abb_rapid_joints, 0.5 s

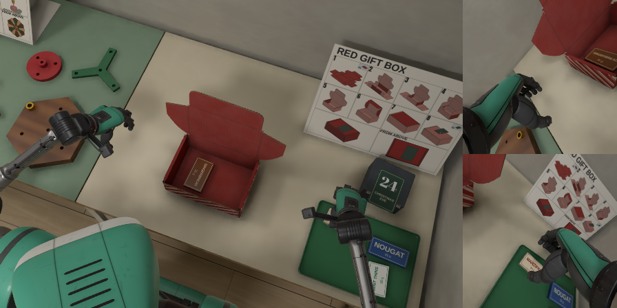R joints 31 97 -24 116 78 -48 28, 500 -394 106, -1 0 -100, 100 4 -1, 66, tips 15 6 125, 21 88 125, 4 87 125, -12 88 122, -28 89 109. L joints 37 56 -14 128 56 -87 25, 486 230 132, 0 0 -100, -96 28 0, 62, tips 15 -9 125, 21 -85 126, 4 -86 125, -13 -86 122, -27 -88 109. Torso joints 181. Base. Camera 91 -219 1226, 38 12 -92, 34 -94 2
T_ROB_R: MoveAbsJ [30.8,97.3,-24.5,115.9,77.7,-48.4,27.6], vmax, fine, tool0;
T_ROB_R: g_MoveTo 66.2;
T_ROB_R: Set_thumb [15.2,6.2,124.7];
T_ROB_R: Set_index [20.9,87.6,125.2];
T_ROB_R: Set_middle [3.9,87.2,125.0];
T_ROB_R: Set_ring [-12.5,88.0,121.6];
T_ROB_R: Set_little [-28.0,89.3,109.2];
T_ROB_L: MoveAbsJ [37.2,55.7,-13.9,128.2,55.7,-87.0,25.2], vmax, fine, tool0;
T_ROB_L: g_MoveTo 61.9;
T_ROB_L: Set_thumb [15.0,-8.6,124.6];
T_ROB_L: Set_index [21.0,-85.5,125.7];
T_ROB_L: Set_middle [4.3,-85.6,124.9];
T_ROB_L: Set_ring [-12.8,-85.5,121.9];
T_ROB_L: Set_little [-27.2,-87.9,109.1];
Set_torso [180.5];
Set_base [0.0,0.0,0.0];

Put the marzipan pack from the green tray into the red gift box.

T_ROB_R: MoveAbsJ [29.9,96.2,-23.9,114.5,69.2,-52.5,41.4], vmax, fine, tool0;
T_ROB_R: g_MoveTo 66.0;
T_ROB_R: Set_thumb [15.3,6.3,124.7];
T_ROB_R: Set_index [20.8,87.4,125.2];
T_ROB_R: Set_middle [3.9,87.0,125.0];
T_ROB_R: Set_ring [-12.5,88.1,121.6];
T_ROB_R: Set_little [-27.6,89.2,109.4];
T_ROB_L: MoveAbsJ [37.2,55.7,-13.8,128.2,55.8,-87.0,25.2], vmax, fine, tool0;
T_ROB_L: g_MoveTo 62.1;
T_ROB_L: Set_thumb [14.9,-8.8,124.8];
T_ROB_L: Set_index [20.9,-84.8,125.7];
T_ROB_L: Set_middle [4.3,-85.9,125.3];
T_ROB_L: Set_ring [-12.8,-85.7,121.9];
T_ROB_L: Set_little [-28.0,-87.2,109.2];
